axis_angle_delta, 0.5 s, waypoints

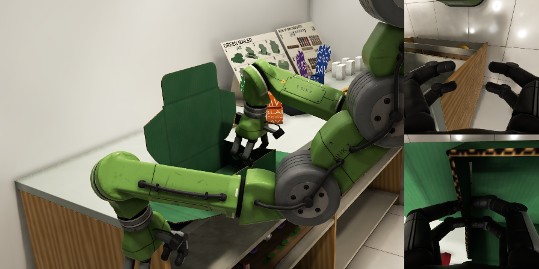R 560 -97 828, 23 -5 -97, -4 100 -6, 0, tips 16 -10 128, 18 4 129, -18 2 128, -18 -13 129. L 454 347 766, 0 -31 -95, -5 95 -31, 46, tips 18 31 131, 18 -31 131, -18 -32 131, -18 31 131. Base. Camera -118 853 1297, 63 -71 -31, -76 -64 -7

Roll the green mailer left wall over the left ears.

right position: -0.1 -0.1 -0.4; rotation: -0.89 0.40 0.21 0.6; thumb: 0.4 1.8 -1.5; index: -0.5 -2.6 -2.3; middle: -0.5 -2.2 -1.9; ring: -0.6 2.6 -2.1
left position: 1.7 -4.6 5.1; rotation: 0.19 -0.98 0.06 0.7; gripper: 4.6; index: 0.0 0.0 0.0; middle: 0.0 0.0 0.0; ring: 0.0 0.0 0.0
base: 0.0 0.0 0.0
